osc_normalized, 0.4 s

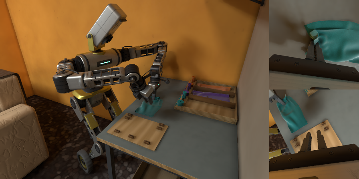R 524 -35 906, 1 53 -85, 100 -2 0, 18. L 348 227 754, 2 -5 -100, 30 -95 5, 4. Base. Camera 992 -586 1321, -65 63 -44, 70 72 -1

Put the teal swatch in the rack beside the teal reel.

[0.000, 0.000, 0.000, 0.000, 0.000, 0.000, 0.67, 0.007, -0.010, 0.105, 0.011, 0.006, 0.001, 0.90, 0.000, 0.000, 0.000]
